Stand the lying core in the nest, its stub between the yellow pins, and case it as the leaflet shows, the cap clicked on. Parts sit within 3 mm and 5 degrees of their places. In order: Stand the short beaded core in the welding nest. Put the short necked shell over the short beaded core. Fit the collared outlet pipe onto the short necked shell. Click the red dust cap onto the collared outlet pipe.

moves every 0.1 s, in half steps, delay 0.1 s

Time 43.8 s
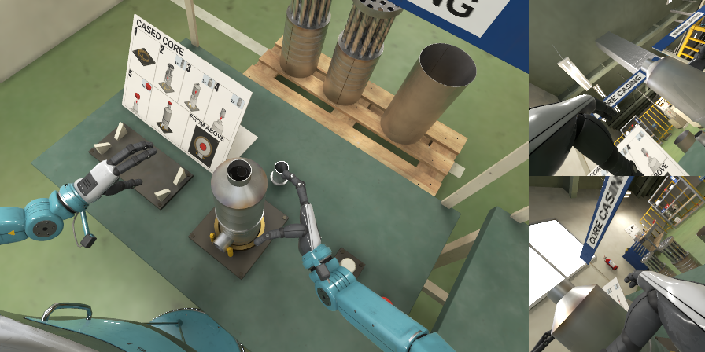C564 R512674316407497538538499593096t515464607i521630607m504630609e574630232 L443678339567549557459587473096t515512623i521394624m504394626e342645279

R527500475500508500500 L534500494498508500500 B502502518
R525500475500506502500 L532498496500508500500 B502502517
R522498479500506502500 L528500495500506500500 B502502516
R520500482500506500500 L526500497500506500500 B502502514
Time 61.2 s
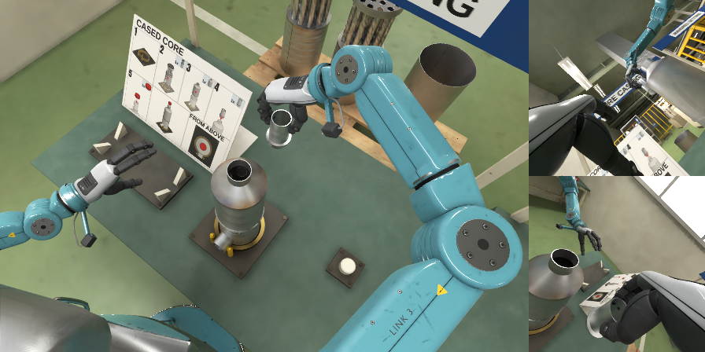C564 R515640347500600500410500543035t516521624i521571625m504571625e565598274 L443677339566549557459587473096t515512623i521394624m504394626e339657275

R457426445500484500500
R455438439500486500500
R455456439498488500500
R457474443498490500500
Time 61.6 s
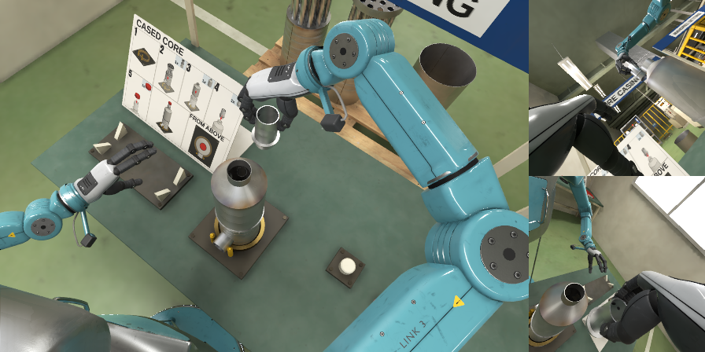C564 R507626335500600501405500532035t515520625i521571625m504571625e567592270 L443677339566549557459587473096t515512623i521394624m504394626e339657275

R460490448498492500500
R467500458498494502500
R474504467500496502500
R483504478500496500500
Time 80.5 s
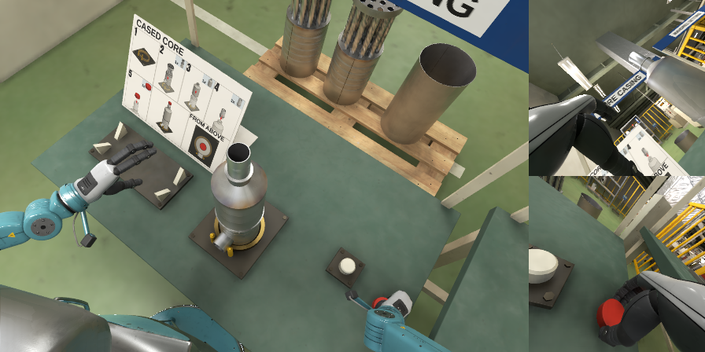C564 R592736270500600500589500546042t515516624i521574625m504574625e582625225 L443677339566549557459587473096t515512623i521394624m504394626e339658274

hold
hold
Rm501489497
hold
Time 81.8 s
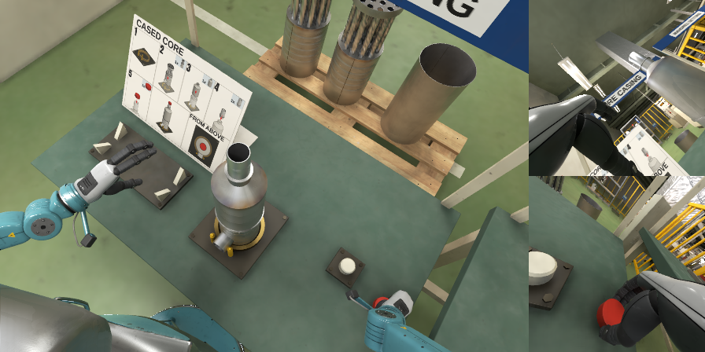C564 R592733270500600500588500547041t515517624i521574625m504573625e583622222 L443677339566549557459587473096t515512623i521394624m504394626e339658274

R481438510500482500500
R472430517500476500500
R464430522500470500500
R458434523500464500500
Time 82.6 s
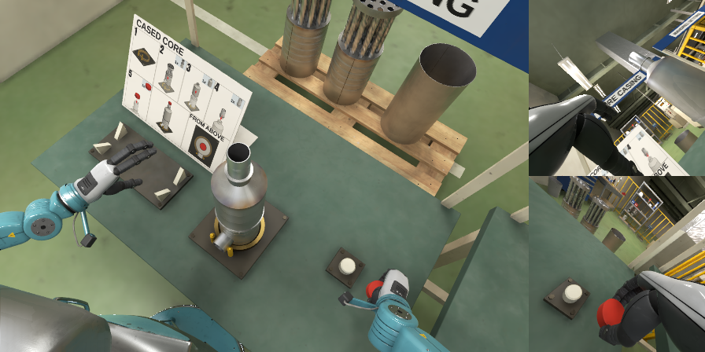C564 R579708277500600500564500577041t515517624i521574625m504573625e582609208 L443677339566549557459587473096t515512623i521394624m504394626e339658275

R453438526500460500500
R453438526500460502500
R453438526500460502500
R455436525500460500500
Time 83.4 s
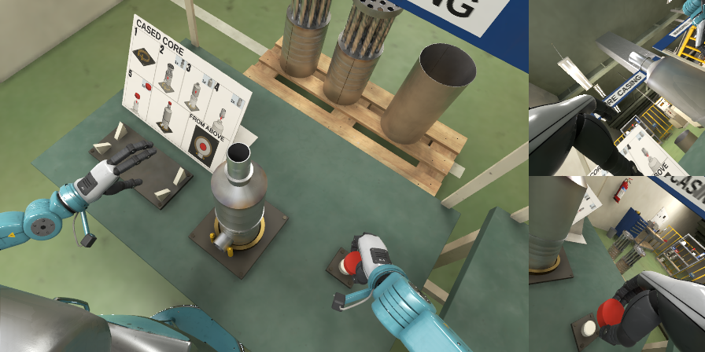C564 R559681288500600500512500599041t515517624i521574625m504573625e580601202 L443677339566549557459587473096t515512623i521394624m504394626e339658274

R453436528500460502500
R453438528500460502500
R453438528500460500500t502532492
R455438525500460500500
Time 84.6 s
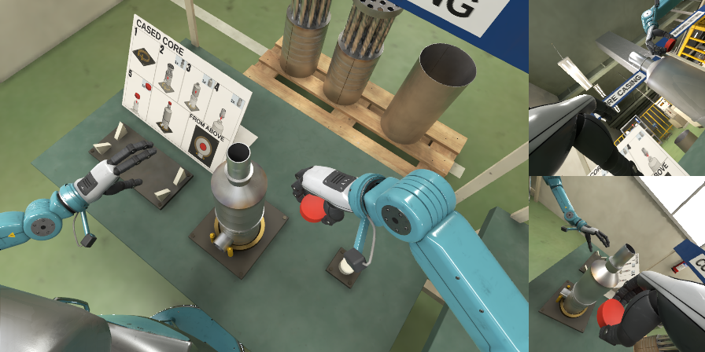C564 R529641304500600500432500573042t514517624i521574625m504573625e584611229 L443677339566549557459587473096t515512623i521394624m504394626e339658274

R440436535500462500500
R436436536500462500500
R434446538500464500500
R436458538500468500500
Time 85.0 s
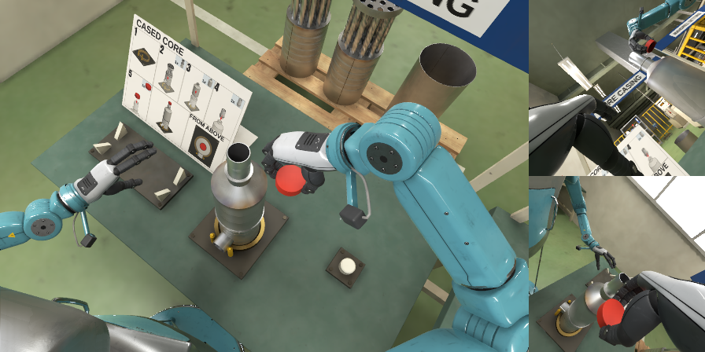C564 R517628311500600500414500551042t514517624i521574625m504573625e579611252 L443677339566549557459587473096t515512623i521394624m504394626e339657274

R438476535500472500500
R441488533500476502500
R451500528500482502500
R460506523502488500500
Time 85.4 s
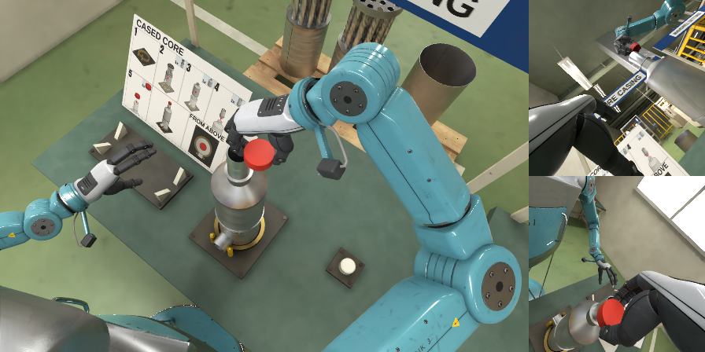C564 R503621319500600500405500532042t514517624i521574625m504573625e569610270 L443677339566549557459587473096t515512623i522394624m504394626e339657274

R474508515502494500500
R483504508500496500500
hold
hold
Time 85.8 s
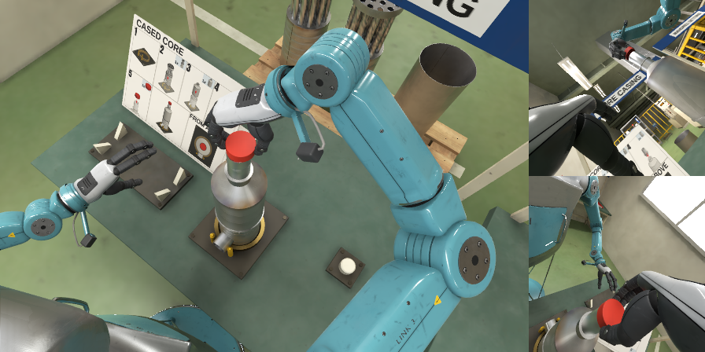C564 R497623322500600500403500526042t514517624i521574625m504573625e565610276 L443677339566549557459587473096t515512623i521394624m504394626e339657274

hold
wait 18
R500502500
R498506500e507496493
R498508500502500502500e507498493
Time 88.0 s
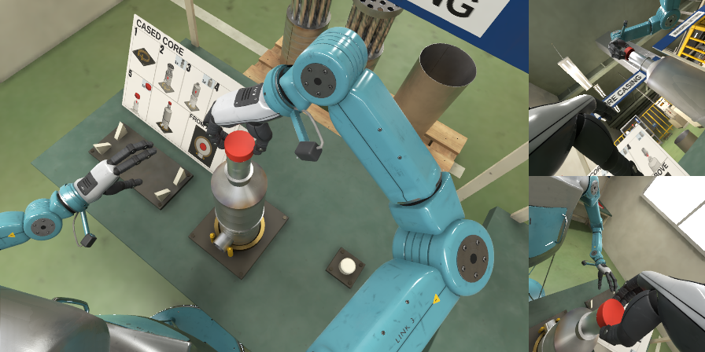C564 R497623322500600500403500525042t514517624i521574625m504573625e565610275 L443677339566549557459587473096t515512623i522394624m504394626e339657275

R500508500e504504496
R500510500
R498512500
R498514500
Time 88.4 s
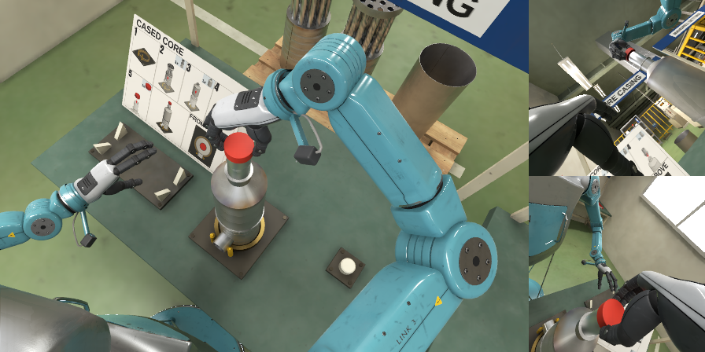C564 R497625322499600501403499525042t514517624i521574625m504573625e565611275 L443677339566549557459587473096t515512623i521394624m504394626e339657274

R500514502
R502514502
R500512500
R500512500
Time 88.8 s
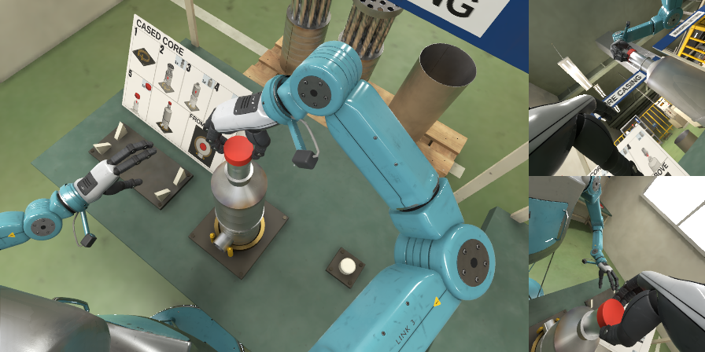C564 R497628322499600501403499525042t514517624i521574625m504573625e566612274 L443677339566549557459587473096t515512623i521394624m504394626e339657275

R500514500
R500514500
R500512500
R500516500500500500500
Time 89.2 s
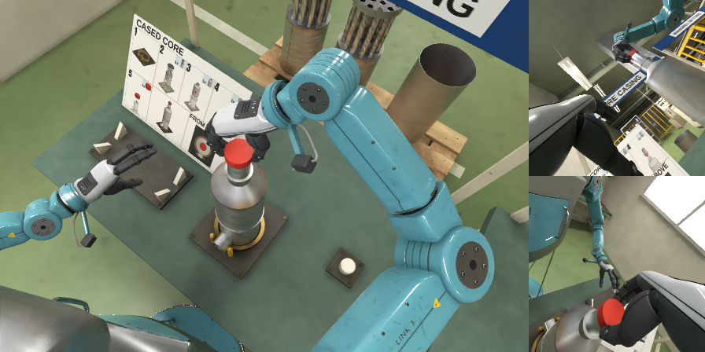C564 R497630322499600501403499526042t514517624i521574625m504573625e566613274 L443677339566549557459587473096t515512623i521394624m504394626e339657275

R500518500
R500520500
R500520502
R500520502
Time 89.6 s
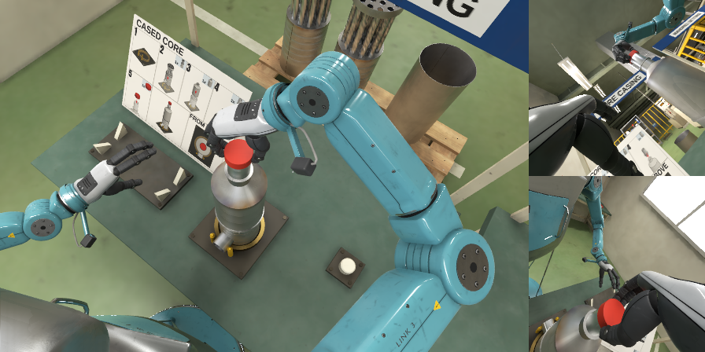C564 R496630322499600502403498526041t514516624i521573625m504573625e566614273 L443677338566549557459587473096t515512623i521394624m504394626e339657275

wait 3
R500516500t503527494i500483496m500492498
R500512500t501510499i500494499m500497500
R500508502t500499500i500501500m500501500
R500504500t500499500
R502502500t500499500i500502500m500502500
R502496500t500499500i500502500m500502500
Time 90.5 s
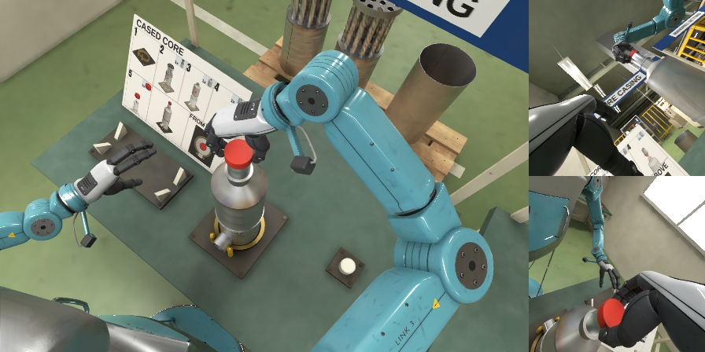C564 R496630322499600501403499526045t514514624i521575625m504574625e566614274 L443677339566549557459587473096t515512623i522394624m504394626e339657275

R500492500t500496500i500505500m500505500
R498488500t501492499i500511500m500511500
R500478500t501489499i500513500m500514500
R504470496t501492500
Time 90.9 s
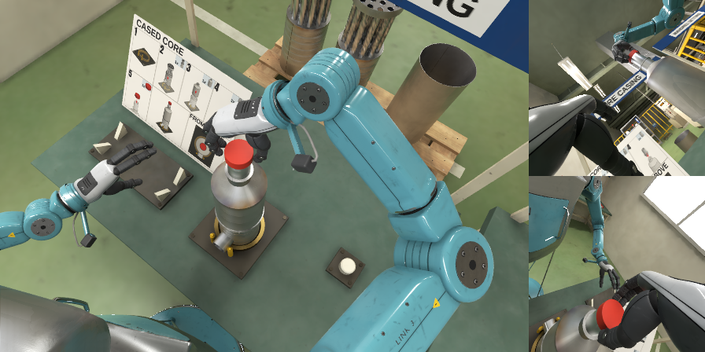C564 R497629322499600501403499526059t514509624i521583625m504582625e566612274 L443677339566549557459587473096t515512623i521394624m504394626e339657275

R514466484
R527466473t500499500
R541472457t500501500
R554482445
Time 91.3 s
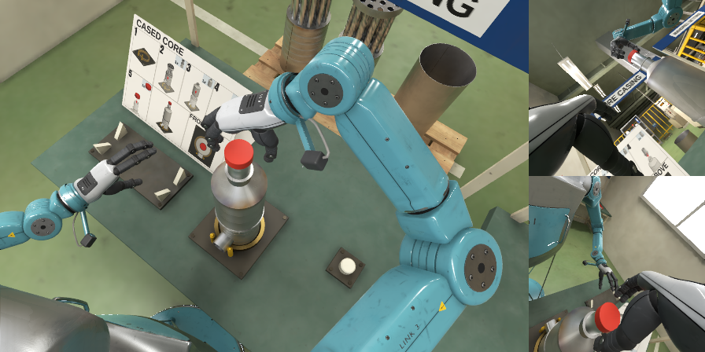C564 R500621318499600501403499526072t515503624i521590625m504590625e569610270 L443677339566549557459587473096t515512623i521394624m504394626e339657275

R563492434500500500500
R564496430
R557500437e537496421
R547500450
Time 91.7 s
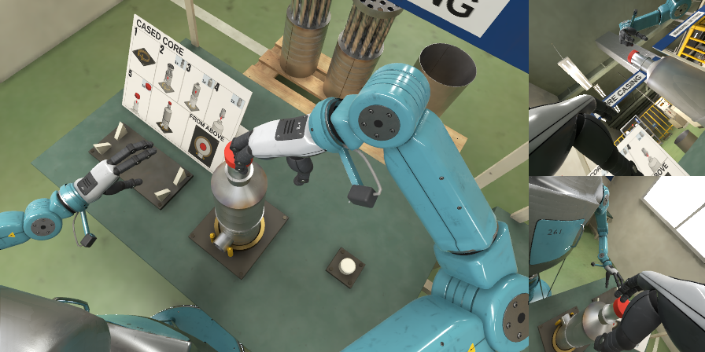C564 R513620305499600502403499526071t515503624i521590625m504590625e578610254 L443677339566549557459587473096t515512623i521394624m504394626e339657275

R531500468
R518500482
R509502493
hold
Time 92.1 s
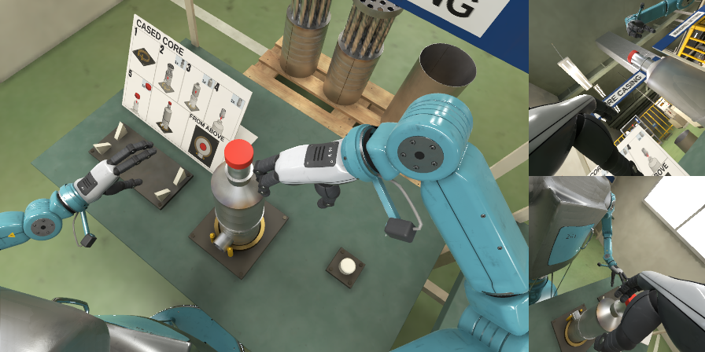C564 R519620299499600501403499526071t515503624i521590625m504590625e580609247 L443677339566549557459587473096t515512623i521394624m504394626e339657275

R500500500
hold
hold
hold
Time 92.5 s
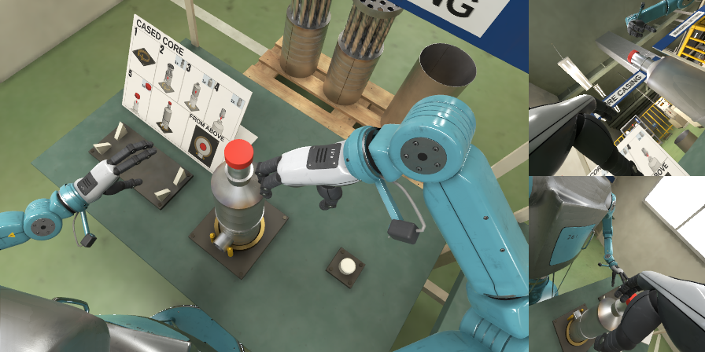C564 R519620299499600501403499526071t515503624i521590625m504590625e580609247 L443677339566549557459587473096t515512623i521394624m504394626e339657275

hold
hold
hold
hold
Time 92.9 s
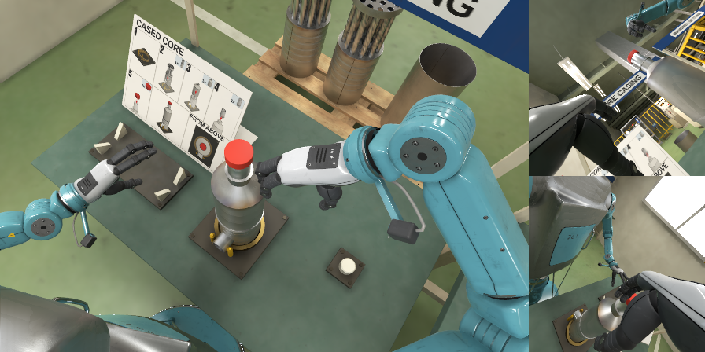C564 R519620299499600501403499526071t515503624i521590625m504590625e580609248 L443677339566549557459587473096t515512623i521394624m504394626e339657274

hold
hold
hold
hold
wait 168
done
